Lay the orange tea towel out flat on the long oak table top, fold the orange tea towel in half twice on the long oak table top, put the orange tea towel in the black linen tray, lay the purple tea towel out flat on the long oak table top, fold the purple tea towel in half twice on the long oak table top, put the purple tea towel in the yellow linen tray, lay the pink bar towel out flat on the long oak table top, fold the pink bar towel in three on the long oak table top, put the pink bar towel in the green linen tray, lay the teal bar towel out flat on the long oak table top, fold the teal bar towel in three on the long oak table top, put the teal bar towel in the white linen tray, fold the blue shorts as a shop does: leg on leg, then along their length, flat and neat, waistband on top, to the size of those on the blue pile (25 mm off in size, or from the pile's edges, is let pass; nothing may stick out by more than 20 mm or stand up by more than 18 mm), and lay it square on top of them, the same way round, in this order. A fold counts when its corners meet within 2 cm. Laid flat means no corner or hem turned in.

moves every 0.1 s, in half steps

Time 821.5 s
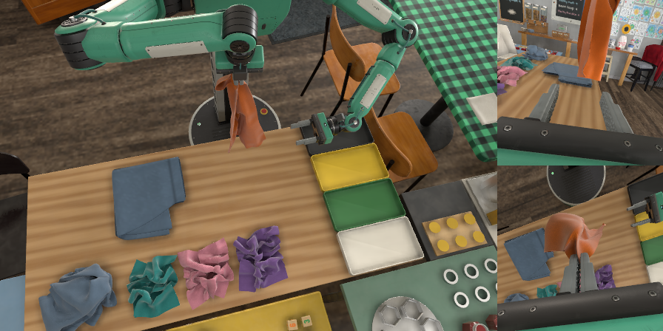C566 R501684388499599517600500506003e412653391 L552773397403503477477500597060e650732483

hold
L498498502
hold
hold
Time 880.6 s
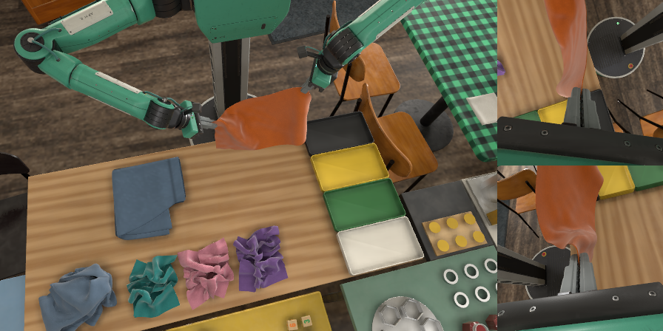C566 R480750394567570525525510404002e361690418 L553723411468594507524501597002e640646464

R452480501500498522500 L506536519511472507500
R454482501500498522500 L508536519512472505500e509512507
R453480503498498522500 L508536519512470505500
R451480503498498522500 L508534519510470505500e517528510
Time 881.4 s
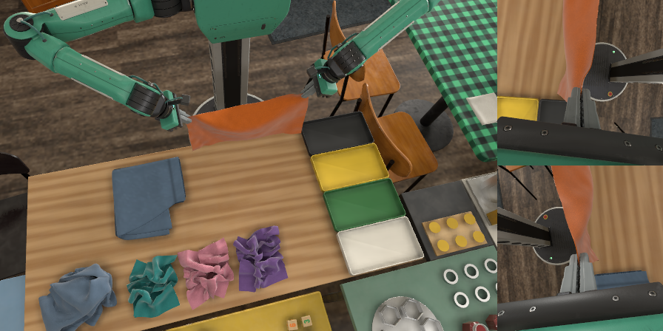C566 R459742394541588525523517404002e356684426 L557739418456590506482484597002e649659469

R472488501 L505520513506484503500
hold
R500498502500500502500
L500500502
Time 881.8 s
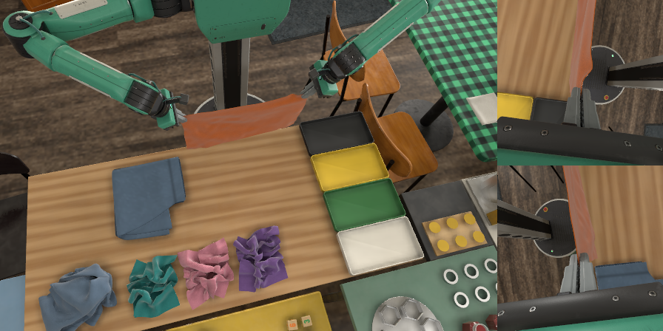C566 R457741394537589525523518404002e356683426 L557741418455589506478483596002e650661471

hold
hold
hold
hold
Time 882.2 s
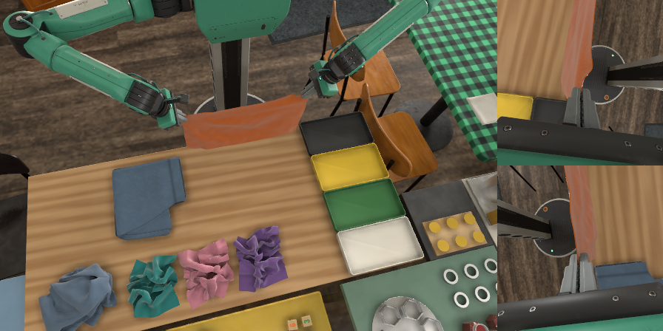C566 R457741394537589525523518404002e356683426 L557741418455589506478483596002e650661470

L502498502
hold
hold
hold
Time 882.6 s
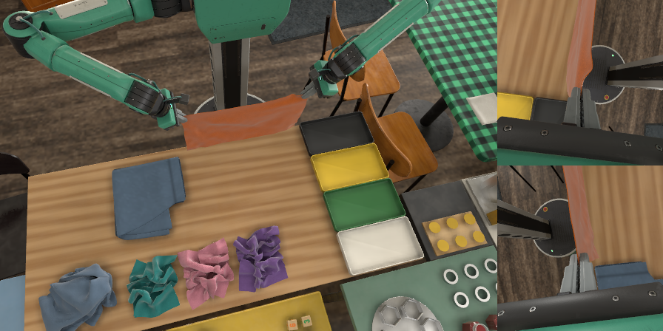C566 R457741394537589525523518404002e356683426 L557741418455589506478483596002e650661471

hold
hold
hold
R500504502 L500504502
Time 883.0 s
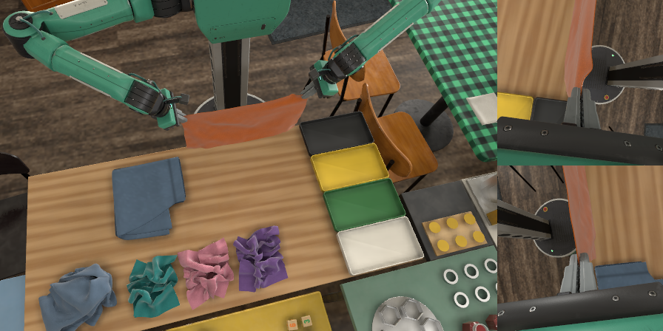C566 R457741394537589525523518404002e356683426 L557741418455589506478483596002e650661471

R500516502e500514498 L500516502e498518496
R500530502e500532498 L502530502e500534496
R500542504e500540498 L502542502e500542496
R500546502e502538498 L500546502e499542494
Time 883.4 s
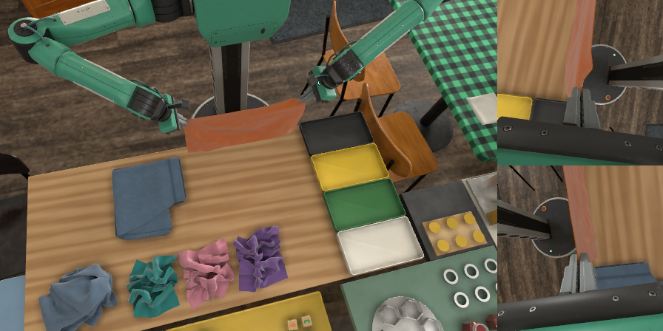C566 R457749394537589525523518404002e356689426 L557749418455589506478483596002e650667470

R500544502e502542498 L500546502e498544496
R500542502e502546498 L502544502e498546498
R500542504e502546498 L502544502e500546498
R500544504e502544498 L500544504e500546496
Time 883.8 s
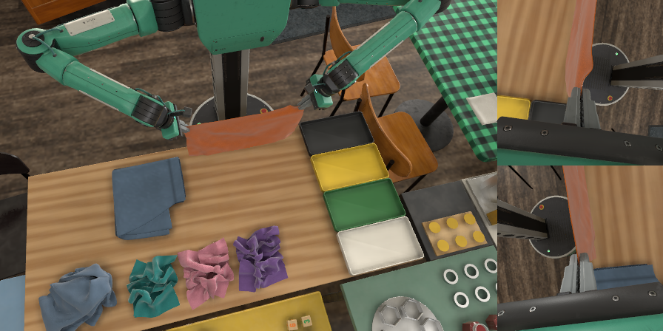C566 R457759394537589525523518404002e356698426 L557759418455589506478483596002e650677470

R500540502e502540498 L500540504e498542496
R500538502e502540498 L500538502e498542498
R500540502e502542498 L502540502e498544498
R500540502e502544498 L502540502e500544498
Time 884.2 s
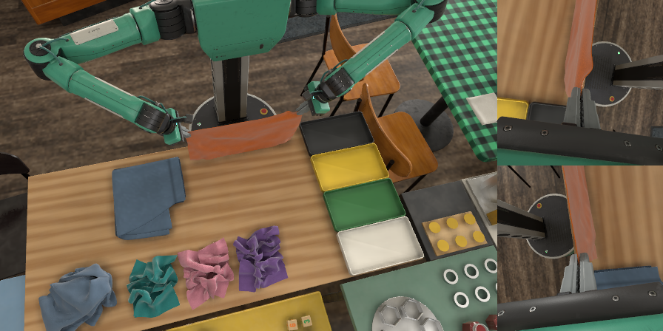C566 R457768394537589525523518404002e356707426 L557768418455589506478483596002e650686470

R502530502e502538498 L502530502e500538500
R500516502e502526498 L500516502e498524500
hold
R500498502
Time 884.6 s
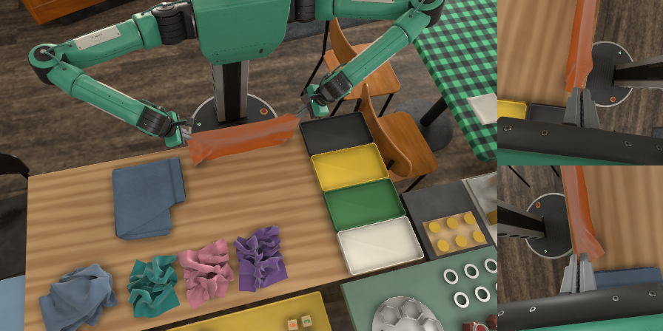C566 R457771394537589525523518404002e356713426 L557771418455589506478483596002e650691470

hold
L502500502
hold
hold
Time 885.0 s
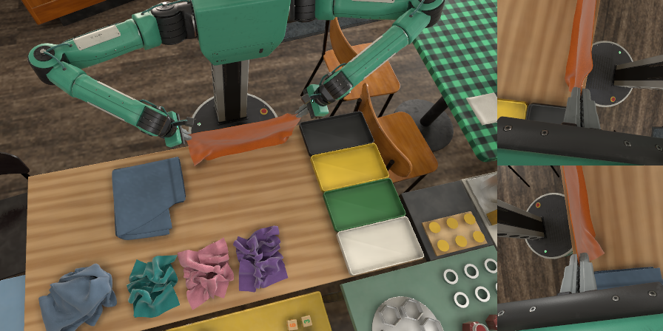C566 R457771394537589525523518404002e356713426 L557771418455589506478483596002e650691470

hold
hold
hold
hold
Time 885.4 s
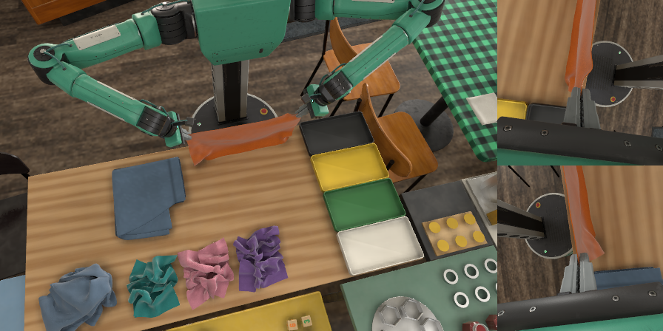C566 R457771394537589525523518404002e356713426 L557771418455589506478483596002e650691470

hold
hold
R494492523506500503500 L496494524508500499500
R488488543512500505500 L490488545514500499500
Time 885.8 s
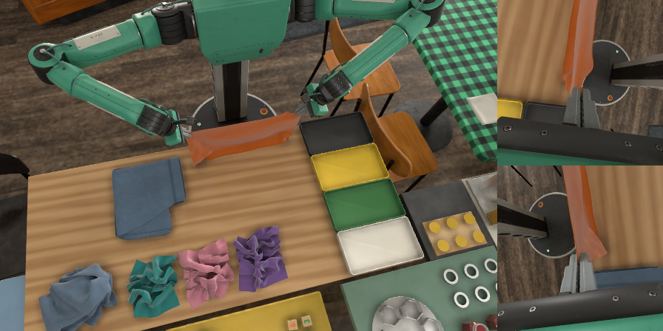C566 R456770397536589528523521405002e356713427 L557771421456589509478479595002e650691470

R485486553513498507500 L487482555516500500500
R485484555513498509500 L487482555516500500500
R487484555513498509500 L487484553516502500500
R489490553515498508500 L489488553518502500500e498492500
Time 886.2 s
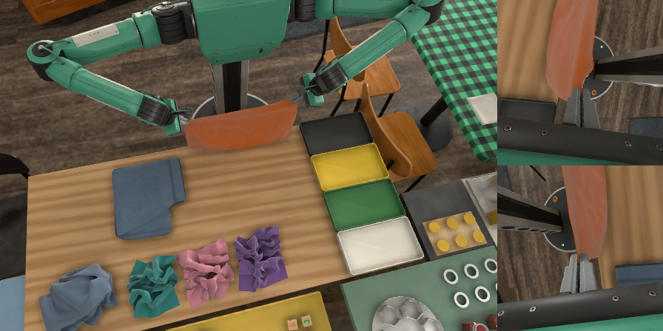C566 R453767408530588537522531407002e354714430 L554767432456588520478468592002e651690472

R489508551518500506500 L491504549518500502500e498500496
R489524547518500506500 L492524545518500504500
R490532545518500506500 L492534543520500504500e505536486
R490534543520500506500 L492536543520500504500e507548487
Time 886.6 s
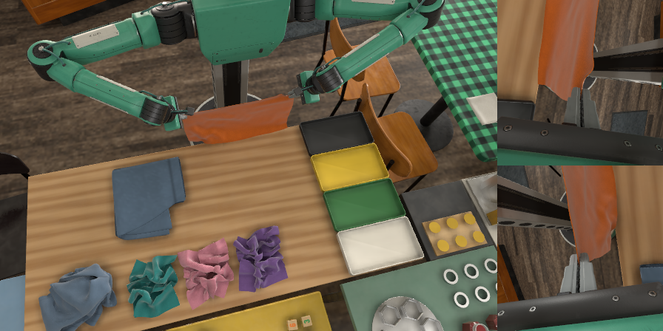C566 R451773418527583548521544412002e353715431 L551773442454583532479455587002e651693470

R490534543520500504500 L492536545518500504500e507544489
R490532541516500504500 L492532541516500504500
R493520527510500503500 L495518528510500503500
hold
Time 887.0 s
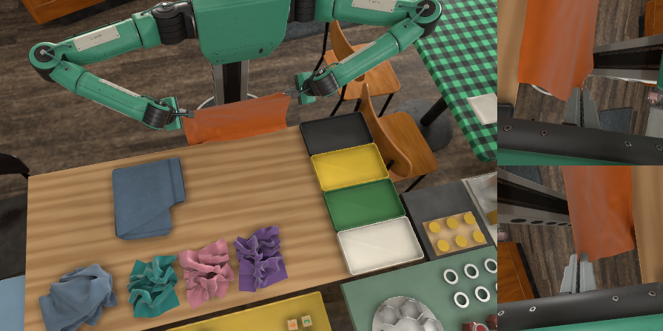C566 R449778424525579556519553417002e352718432 L550778449452579539480447582002e652700469

hold
L502500502
hold
hold
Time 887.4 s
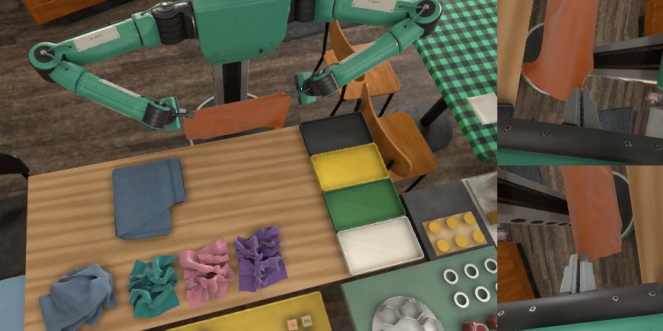C566 R450778424525579556519553417002e353718432 L550778449452579539480447582002e652701469

hold
hold
hold
hold
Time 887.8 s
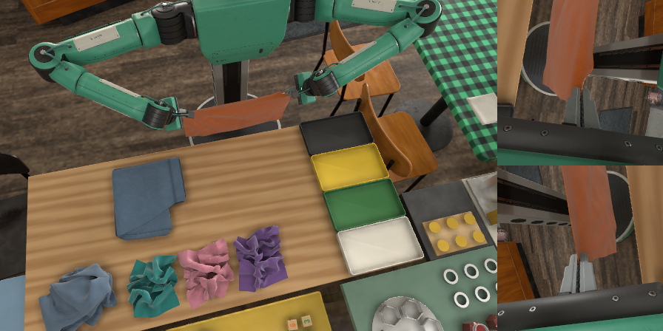C566 R450778424525579556519553417002e353718432 L550778449452579539480447582002e652701469

hold
hold
hold
hold
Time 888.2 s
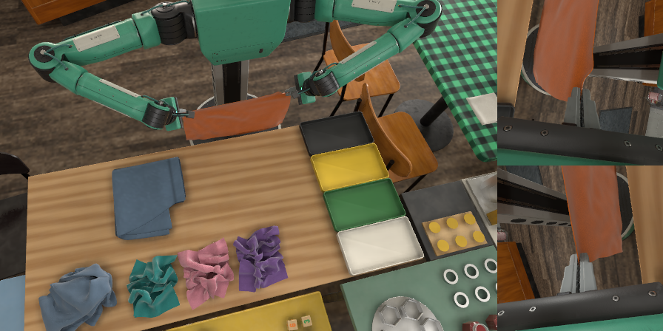C566 R450778424525579556519553417002e353718432 L550778449452579539480447582002e652701469

hold
hold
hold
hold
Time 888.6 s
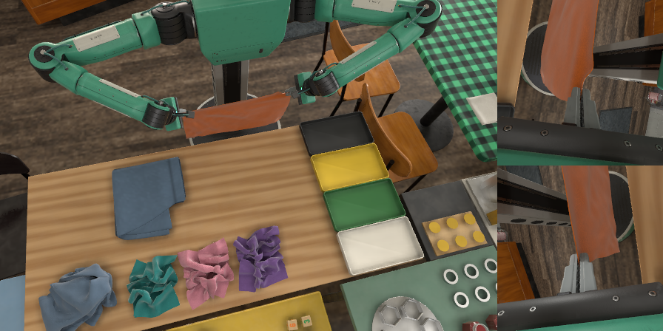C566 R450778424525579556519553417002e353718432 L550778449452579539480447582002e652701469

hold
hold
hold
hold
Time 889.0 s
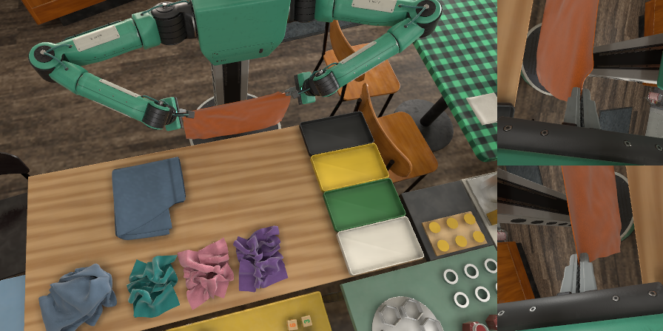C566 R450778424525579556519553417002e353718432 L550778449452579539480447582002e652701469

hold
hold
hold
hold
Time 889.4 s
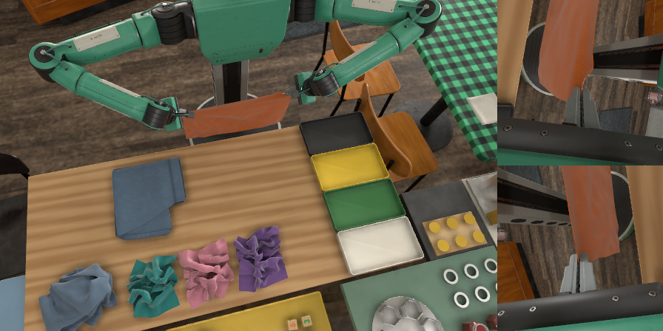C566 R450778424525579556519553417002e353718432 L550778449452579539480447582002e652701469

hold
hold
hold
hold
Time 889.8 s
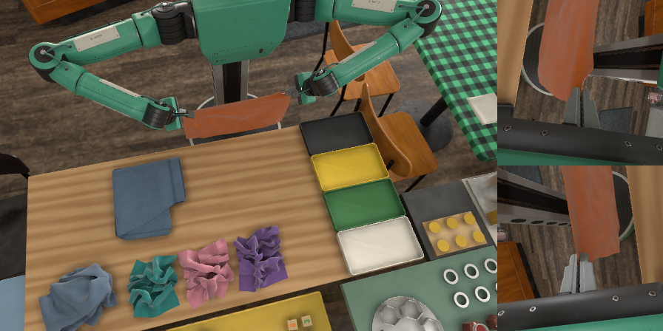C566 R450778424525579556519553417002e353718432 L550778449452579539480447582002e652701469

hold
hold
hold
R506514482500498504500e517490470 L506516480502502496500
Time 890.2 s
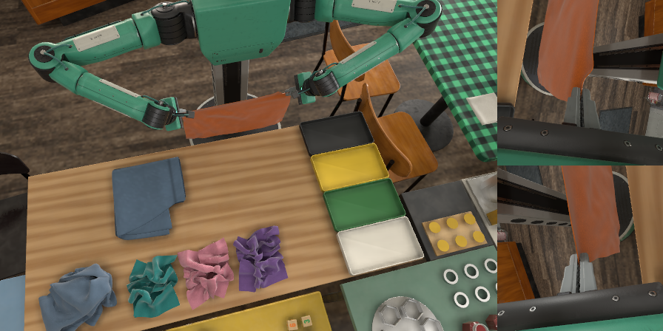C566 R450778424525579556519553417002e353718432 L550778448452579539480447582002e652701469

R510530463499496506500e533488447 L510532461503504494500
R513542449499494508500 L511540447505506492500
R511542449499494510500 L511540447503506492500
R511538451499494508500 L511536453503506492500
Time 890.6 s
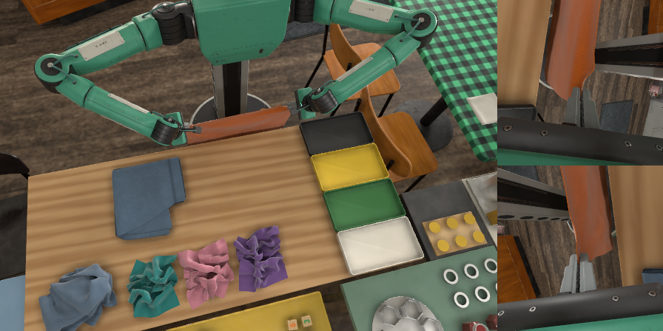C566 R452787413518580557520554418002e360716420 L552787437458580544481445581002e647703459

R511536453499496508500 L512536457501504492500
R511532451 L512532455501502494500
R511528449498498502500 L513530453e481514468
R511528451 L513530451e483514472
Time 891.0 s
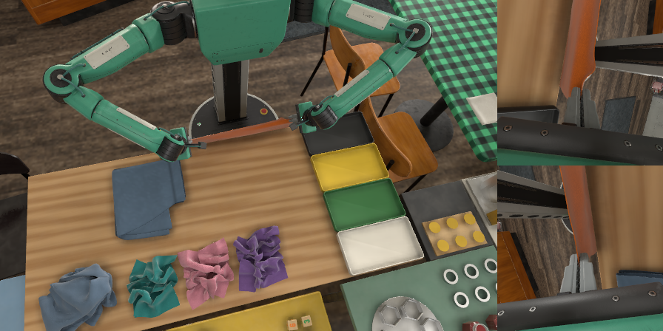C566 R455794402515580558520555419002e368717411 L555794427461580545480445581002e643706451

R511528453e533504467 L513528451e484518474
R513528453e535504467 L515528453e486522477
R513526451e535506467 L514526455e482520474
R513526453e535512469 L514528455e482520474
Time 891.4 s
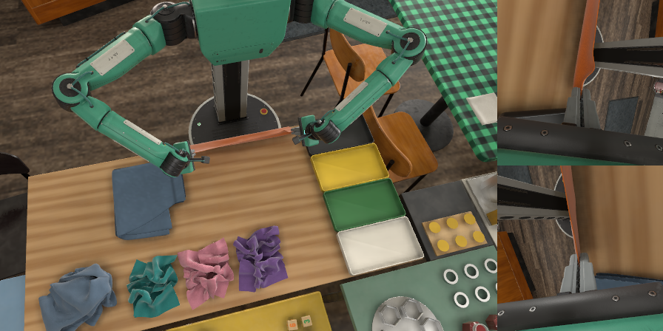C566 R457801391515580557520555419002e374719404 L558801416461580545480445581002e640710446

R513524451e535512469 L513526453
R513522449e537510470 L513524451
R513518445 L515520447
R513516445 L515518445
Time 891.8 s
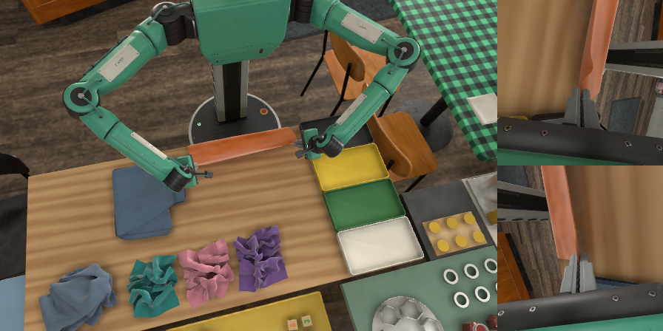C566 R460806379515580557520554419002e382721398 L560806404461580545480445581002e636714441

R511516447 L515518445
R511518447 L515518447
R511520447 L515518445e469518469
R513520445e549516473 L515520445
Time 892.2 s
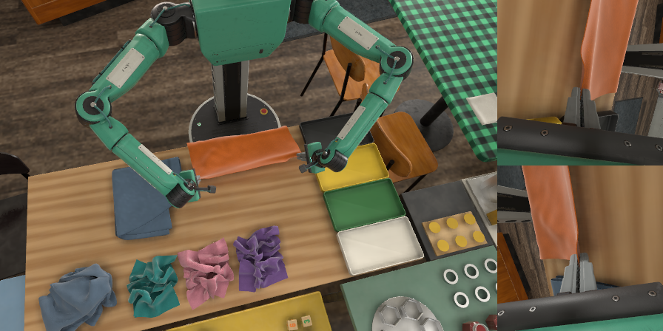C566 R463810368515580558520555419002e390725393 L563810392461580545480445581002e631718435

R513518445e553514473 L517518447
R511516449 L517518451
R510516457 L512516455
R510518461 L510520459
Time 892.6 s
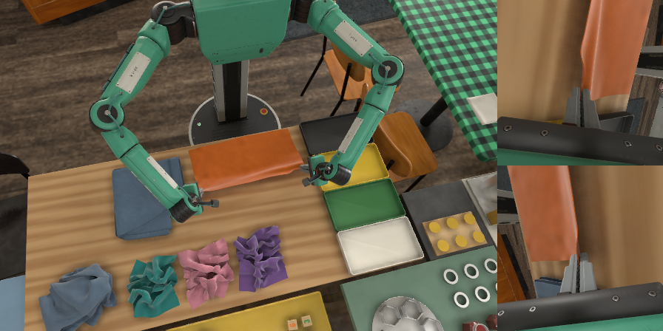C566 R465814357515580557520554419002e400728388 L566814381461580545480445581002e625723430

R510516461 L512516457
R510514459 L512516457
R510514459 L512514459
R509510467 L509512467
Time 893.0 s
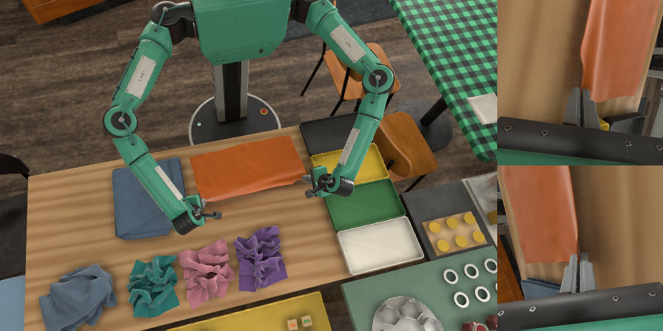C566 R468818347515580557520554419002e409732385 L568818372461580545480445581002e618728426

R507510475 L506510477
R504508480 L506508480
R502508482 L506508480
R504510480 L506510480
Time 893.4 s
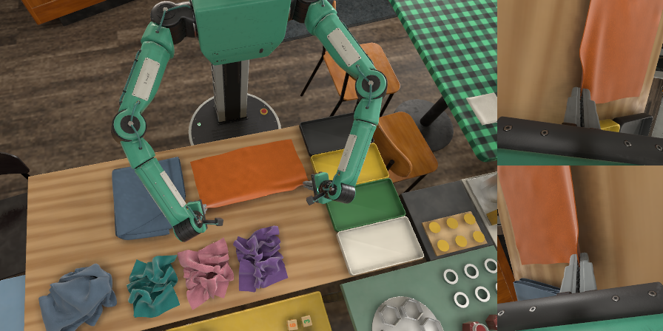C566 R469820342515581557520554418002e415735383 L569820367461580545480445581002e614732423

R504510480 L506508482
L505504488
R500498498
hold
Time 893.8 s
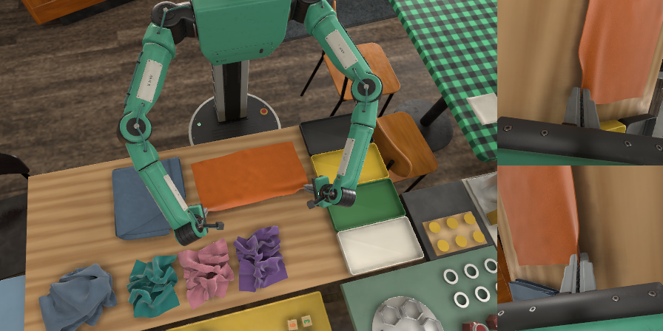C566 R469821340515581557520554418002e419737383 L570821364461581545480445581002e610734421

hold
hold
R498498502500500500515 L502498504500500500514
R498498502500500500512 L502498504500500500512
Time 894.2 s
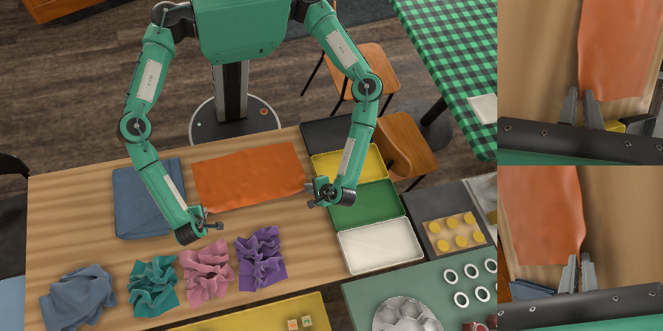C566 R469821340515581557520554418016e419737383 L570821364461581545480445581016e611734422

R500498504
hold
hold
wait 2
R503496494 L501498494
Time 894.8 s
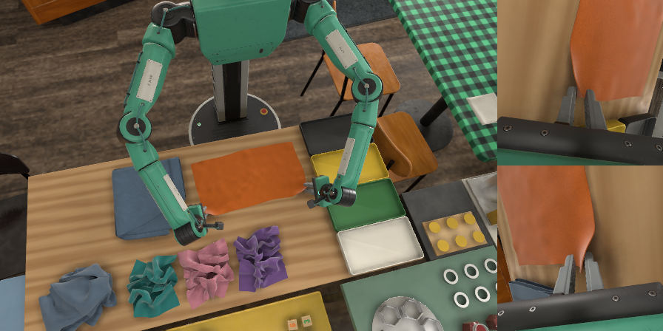C566 R469821340515581557520554418014e418737383 L570821364461581545480445581014e611734422

R505494486 L503496488
R508496483 L504496484
R506496484 L506496482
R506496484 L504496484
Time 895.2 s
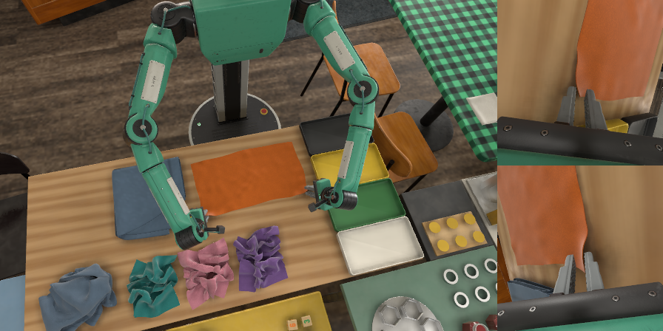C566 R470821336515581557520554418014e424739382 L571821361461580545480445581014e607736420

R504494484 L504494484
R506488480496500500500 L506488478496500500500
R509480475494500499500 L507480473494500499500
R509474471492500499500 L509474469494500497500
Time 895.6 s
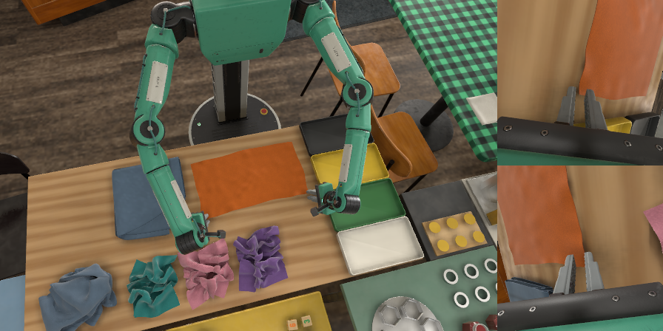C566 R472819331515582556520553417014e429739381 L572819355461581543480447582014e602737418

R509474475492500499500 L507472473492500497500
R501466490486500497500 L503464490486500497500
R497454510480500496500 L499454512480500496500
R494442522476500496500e413434507 L496446524477500494500e573424529
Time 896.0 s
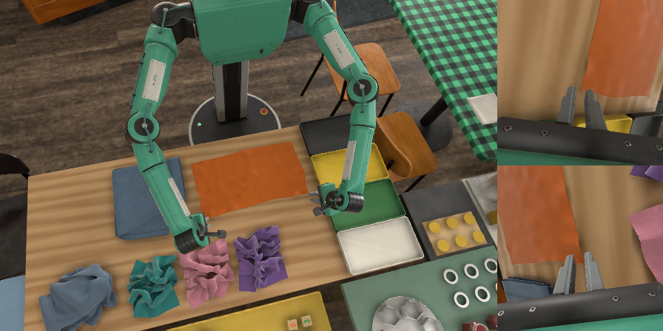C566 R472812328517586548521544413014e423732381 L573812352463586535479455587014e608729419

R495442526477500494500 L495444528477500494500
R494444522477500494500 L496446524476500496500
R494448518478500494500 L496452520478500496500
R499466514 L497470514
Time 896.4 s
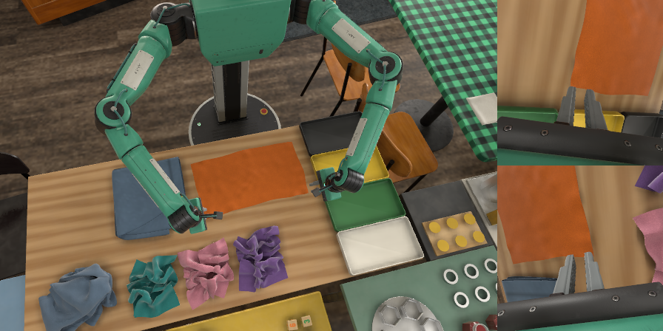C566 R471800332520593532523527406014e405720385 L572801357467592520477472593014e621714427

R499486508496500498500 L499488508496500500500
hold
hold
L500498502
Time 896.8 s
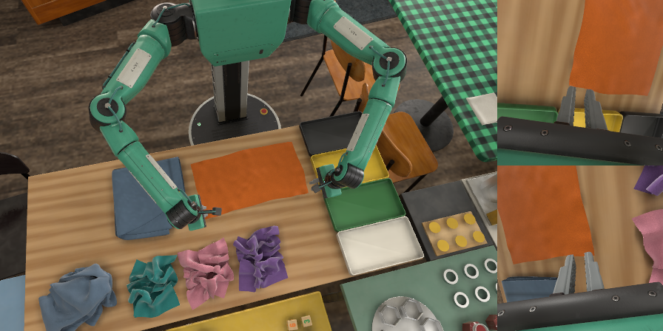C566 R471799333521593530523525406014e404719386 L572800357467593518477474594014e622713428

hold
hold
hold
hold
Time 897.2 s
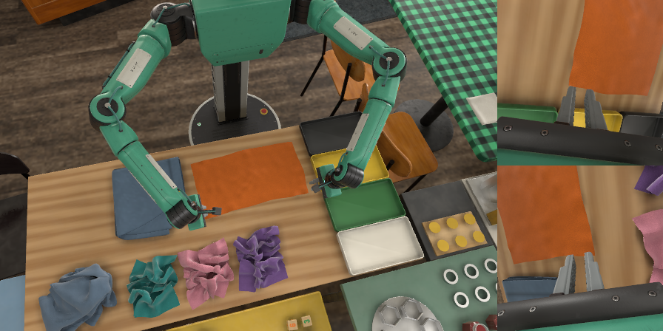C566 R471799333521593530523525406014e403719386 L572800357467593518477474594014e622713428

R514498499498488500536 L480500524498488498536
R528498497494476497500 L459500548494474495500
R535496495492470495500 L454500558492470495500
R531498493492468495500 L454498558492470495500e512460517
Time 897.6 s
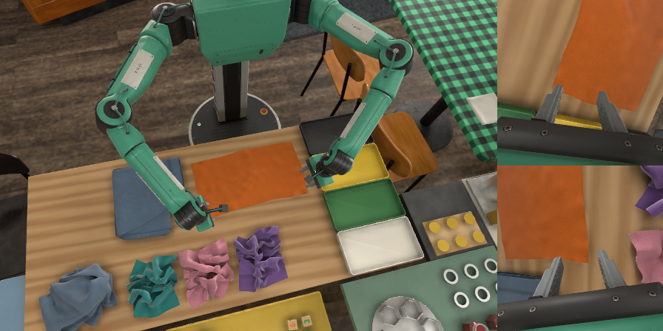C566 R476799331518594530539521410050e408720384 L564800367468594509461478589050e626708432

R531500491492468497500 L454498558494468495500e507462513
R531500489492468497500 L454496558494468495500e509474513
R533500491492470497500 L456498558494470495500e509484511
R535498493492470495500 L456498560494470495500e505492509
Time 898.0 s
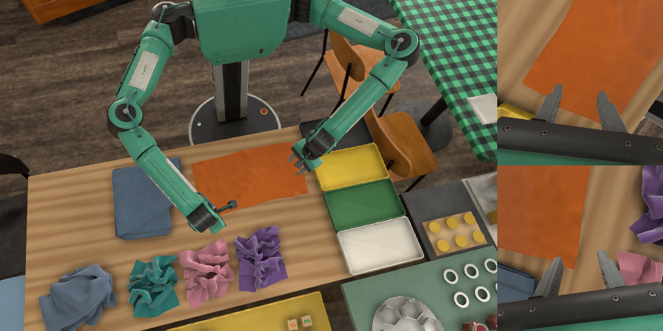C566 R483799329513595529560516421050e417720382 L554800379471596497440484579050e628700435

R533498493492468495500 L454498560494468495500e504500504
R531498493492468497500 L454498558494468495500e504510500
R533496491492470497500 L454498556494470495500e497508494
R535498495492470497500 L454502554494468495500e481498484
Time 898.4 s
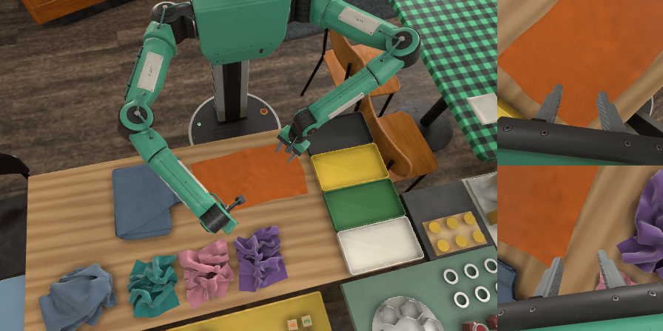C566 R491799327509596526577510437050e424721380 L544800391476596487423490564050e629700436

R533506509494468495500 L450506537496468496500
R534516525496468496500 L448514521498466496500
R531522533498468496500 L448520515500466496500
R533520533500466498500 L450518513500466496500
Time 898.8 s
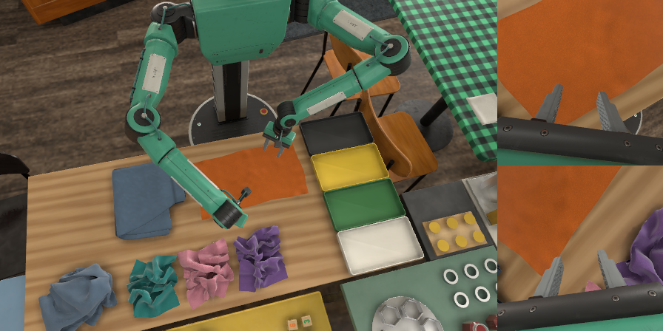C566 R498803331506596526590506457050e429723380 L534803395483597481410493543050e620700429

R535518536500466498500 L452518513498466498500
R534518538498468496500 L454518516498466498500e445522462
R533520535498468496500 L454520518498466496500
R533522533498466498500 L452520515498466496500
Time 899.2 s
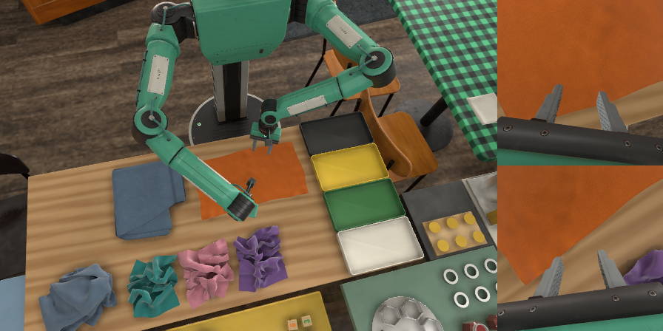C566 R505807339501596527598504481050e434725379 L523808398492597476402496519050e608705421

R533522531500466498500 L450520515500468498500
R535518534500468496500 L452520515500468498500
R535516534498468496500e532508499 L452520517498466496500
R533518535498468496500 L450520517498466496500e430528473
